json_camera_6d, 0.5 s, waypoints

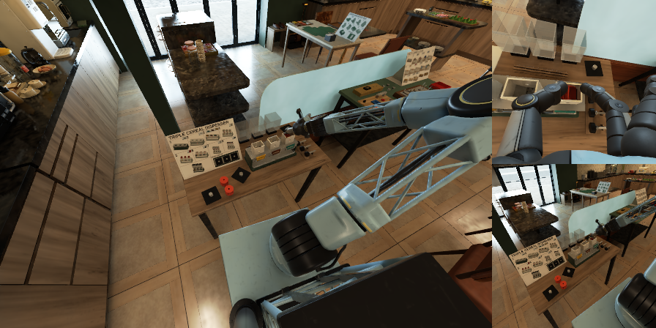R 292 -229 1031, -20 -18 96, 90 -41 11, 22, tips 0 -24 176, 30 125 157, 0 22 178, -30 124 157. Base. Camera 938, 0 -60 -80
{"arm": {"position": [0.292, -0.229, 1.031], "rotation": [-0.377, -0.893, -0.246, 0.904, -0.412, 0.110], "gripper": 0.022, "thumb": [0.000, -0.024, 0.176], "index": [0.030, 0.125, 0.157], "middle": [0.000, 0.022, 0.178], "ring": [-0.030, 0.124, 0.157]}, "base": [0.000, 0.000, 0.000]}

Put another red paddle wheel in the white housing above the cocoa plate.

{"arm": {"position": [0.276, -0.216, 1.025], "rotation": [-0.498, -0.835, -0.234, 0.819, -0.542, 0.192], "gripper": 0.043, "thumb": [0.000, -0.035, 0.176], "index": [0.030, 0.124, 0.157], "middle": [0.000, 0.033, 0.178], "ring": [-0.030, 0.124, 0.157]}, "base": [0.000, 0.000, 0.000]}
